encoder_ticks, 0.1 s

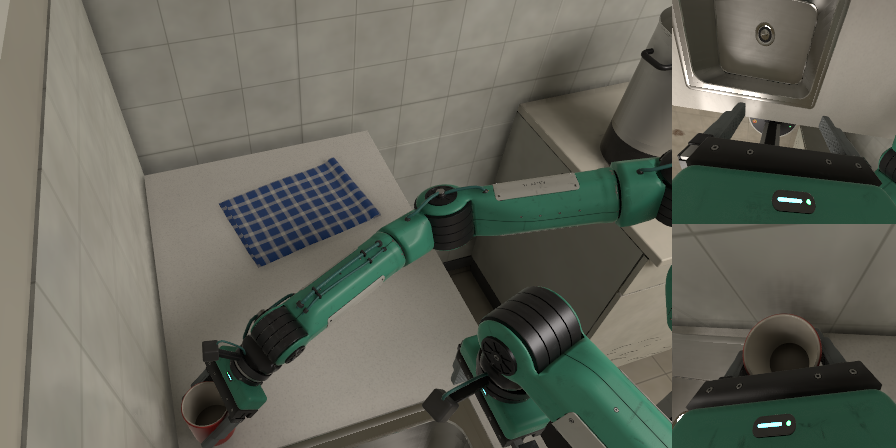R joints 73 24 -74 49 59 -37 17, 938 -229 76, 75 17 -64, 23 -97 0, 79. L joints 108 14 -87 85 -73 98 -108, 579 -13 316, 0 0 -100, 0 -100 0, 110. Torso joints 695. Camera 835 175 973, -21 -63 -75, -95 31 1
2880,2319,1208,2604,2719,1623,2243,79,3278,2210,1053,3015,1216,3167,825,110,695

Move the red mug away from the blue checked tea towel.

2874,2291,1212,2546,2734,1647,2207,60,3279,2211,1054,3017,1216,3167,826,110,696
